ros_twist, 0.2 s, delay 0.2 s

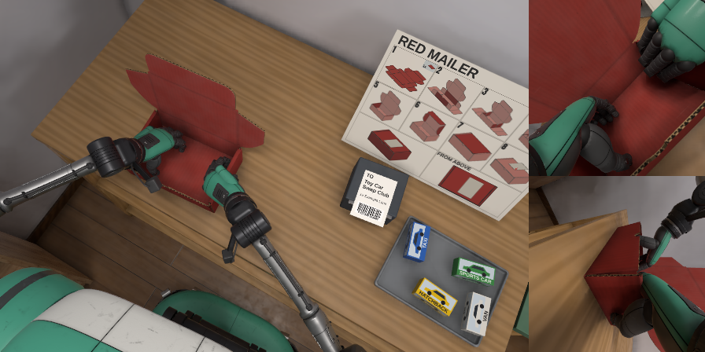R 473 133 25, 66 8 -74, -1 100 10, 7, tips 10 36 123, 21 58 123, 4 58 124, -13 60 122, -27 62 109. L 451 288 17, 0 1 -100, -98 21 0, 67, tips 13 -6 124, 21 -89 125, 3 -87 125, -13 -87 121, -27 -90 109. Base. Camera 200 -77 960, 31 13 -94, 43 -90 2

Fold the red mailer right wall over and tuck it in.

right_twist: {linear: {x: 0.000, y: -0.003, z: 0.038}, angular: {x: 0.00, y: 0.00, z: 0.00}}
right_gripper: {position: 0.000}
right_thumb: {thumb_x: 0.000, thumb_y: 0.000, thumb_z: 0.000}
right_index: {index_x: 0.000, index_y: 0.000, index_z: 0.000}
right_middle: {middle_x: 0.000, middle_y: 0.000, middle_z: 0.000}
right_ring: {ring_x: 0.000, ring_y: 0.000, ring_z: 0.000}
right_little: {little_x: 0.000, little_y: 0.000, little_z: 0.000}
left_twist: {linear: {x: 0.000, y: 0.000, z: 0.000}, angular: {x: 0.00, y: 0.00, z: 0.00}}
left_gripper: {position: 0.065}
left_thumb: {thumb_x: 0.000, thumb_y: 0.000, thumb_z: 0.000}
left_index: {index_x: 0.000, index_y: 0.000, index_z: 0.000}
left_middle: {middle_x: 0.000, middle_y: 0.000, middle_z: 0.000}
left_ring: {ring_x: 0.000, ring_y: 0.000, ring_z: 0.000}
left_little: {little_x: 0.000, little_y: 0.000, little_z: 0.000}
cmd_vel: {linear: {x: 0.000, y: 0.000}, angular: {z: 0.00}}
